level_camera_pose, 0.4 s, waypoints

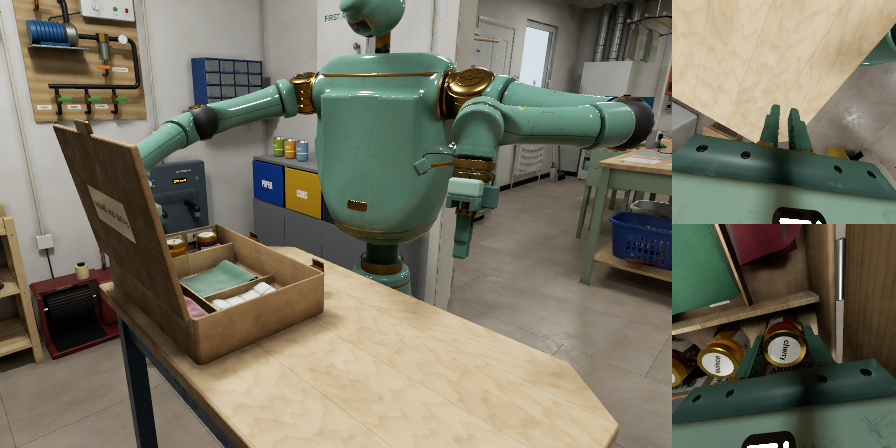R -448 374 923, 0 100 0, -73 0 -69, 51. L 216 256 683, -8 98 -15, 49 17 86, 13. Base. Camera 438, 0 30 95, 100 -1 0
R388593481500600500427500431051 L554564421492598485549517586013 B500500500

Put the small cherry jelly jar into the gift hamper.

R388593481500600500427500431066
